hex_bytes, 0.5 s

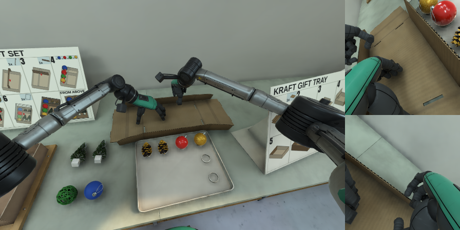R 31 426 517, 1 100 -6, -23 6 97, 27, tips 16 17 107, 16 74 107, 6 44 74, -10 40 66, -22 39 60. L -81 468 425, 3 100 1, -97 3 -25, 96, tips 15 10 124, 21 -103 125, 4 -103 126, -12 -104 122, -28 -101 104. Base. Head -14 38. Camera 484, 2 71 70, 100 -3 0

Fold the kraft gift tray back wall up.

80A7E4815800800800B038008008007F18317FE8008008008008008008008008008008008008008008000008008008008008008007FD7F67F2800800800800800800800800800800800
